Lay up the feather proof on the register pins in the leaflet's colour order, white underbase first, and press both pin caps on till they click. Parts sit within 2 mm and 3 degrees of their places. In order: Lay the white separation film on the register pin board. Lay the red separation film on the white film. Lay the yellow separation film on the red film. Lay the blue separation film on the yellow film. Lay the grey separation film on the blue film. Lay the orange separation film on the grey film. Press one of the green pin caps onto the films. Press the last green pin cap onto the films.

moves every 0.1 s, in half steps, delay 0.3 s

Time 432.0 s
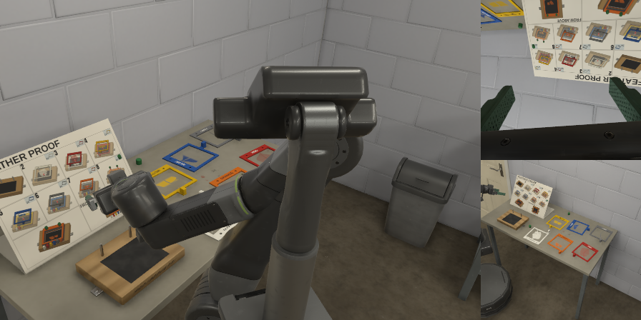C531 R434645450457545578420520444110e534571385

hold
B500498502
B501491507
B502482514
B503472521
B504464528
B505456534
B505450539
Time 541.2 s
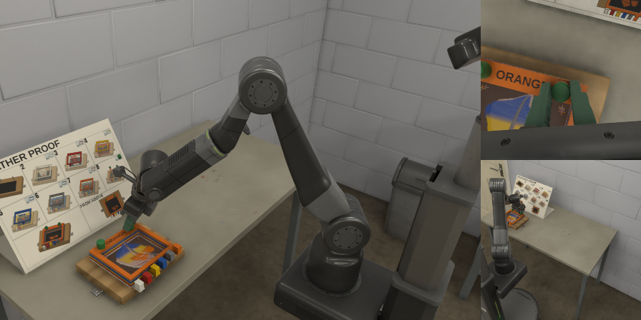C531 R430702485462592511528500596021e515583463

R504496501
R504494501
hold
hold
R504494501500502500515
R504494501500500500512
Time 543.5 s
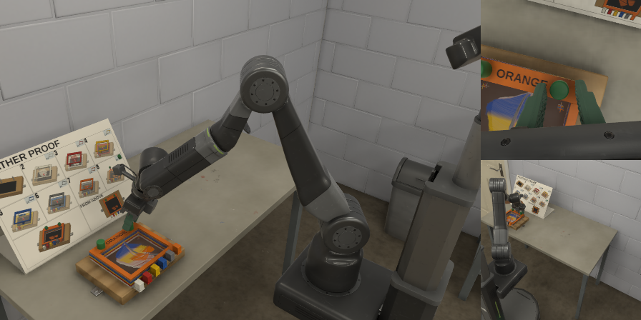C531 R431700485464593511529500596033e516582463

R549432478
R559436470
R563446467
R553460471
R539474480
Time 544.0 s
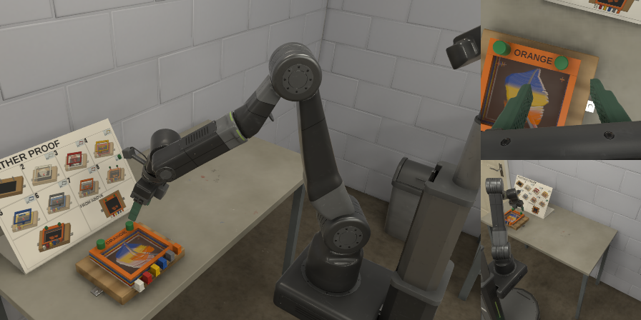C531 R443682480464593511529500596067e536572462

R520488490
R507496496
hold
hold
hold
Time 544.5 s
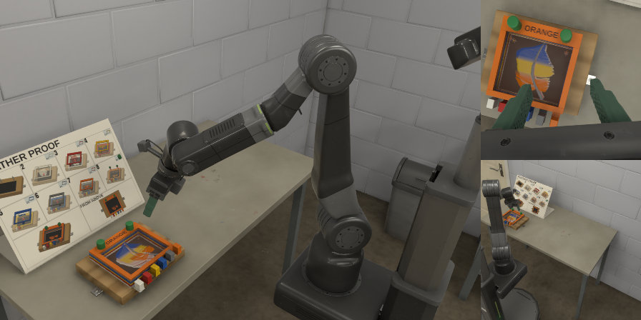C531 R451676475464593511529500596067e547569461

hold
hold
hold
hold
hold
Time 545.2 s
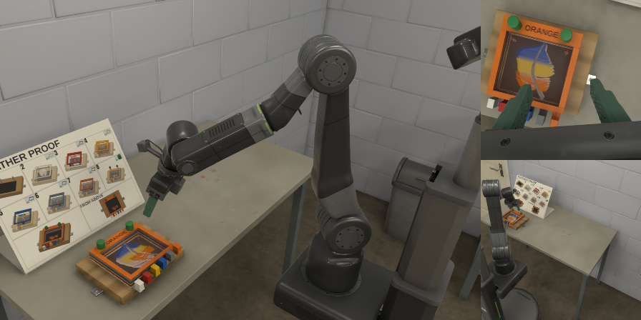C531 R451676475464593511529500596067e547569461

done
